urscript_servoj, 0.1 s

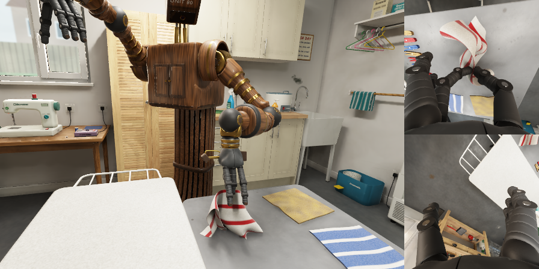R joints 111 -21 3 8 -113 -67, 676 14 1334, 0 0 -100, 0 100 0, 126, tips 0 -75 145, 23 74 147, 0 74 147, -23 74 147. L joints -5 48 109 40 -92 51, 452 468 877, 14 11 -98, -79 -59 -18, 0, tips 0 10 143, 23 -78 145, 0 -6 144, -23 -78 145. Torso joints 806. Camera 1038 668 1220, -86 -45 -24, -47 88 3
servoj([1.9323, -0.3658, 0.0563, 0.1377, -1.9646, -1.1732]) # right
rq_move(0) # right
set_thumb([0.000, -0.075, 0.145]) # right
set_index([0.023, 0.074, 0.147]) # right
set_middle([0.000, 0.074, 0.147]) # right
set_ring([-0.023, 0.074, 0.147]) # right
servoj([-0.0787, 0.8418, 1.9074, 0.7068, -1.6071, 0.8843]) # left
rq_move(255) # left
set_thumb([0.000, 0.010, 0.143]) # left
set_index([0.023, -0.078, 0.145]) # left
set_middle([0.000, -0.006, 0.144]) # left
set_ring([-0.023, -0.078, 0.145]) # left
set_torso([0.806])

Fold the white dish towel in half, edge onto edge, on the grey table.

servoj([1.9351, -0.3657, 0.0516, 0.1383, -1.9614, -1.1738]) # right
servoj([-0.2169, 0.8437, 2.0410, 0.6315, -1.5586, 1.0106]) # left
set_thumb([0.000, -0.017, 0.126]) # left
set_middle([0.000, 0.032, 0.115]) # left
